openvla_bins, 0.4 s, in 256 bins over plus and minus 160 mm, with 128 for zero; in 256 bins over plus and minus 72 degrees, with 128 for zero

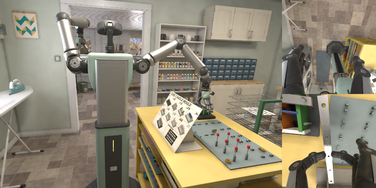R 508 114 1383, -3 97 26, 40 25 -88, 11, tips 0 -17 129, 23 78 145, 0 12 131, -23 78 145. L -555 -371 1562, -3 96 26, 97 -3 23, 126, tips 0 76 145, 23 -74 147, 0 -74 147, -23 -74 147. Base. Camera 1432, 3 -96 -26

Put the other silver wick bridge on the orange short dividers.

126 128 125 128 128 128 0 128 128 128 128 128 128 128 128 128 128 128 128 125 129 124 128 128 128 255 128 128 128 128 128 128 128 128 128 128 128 128 176 127 128
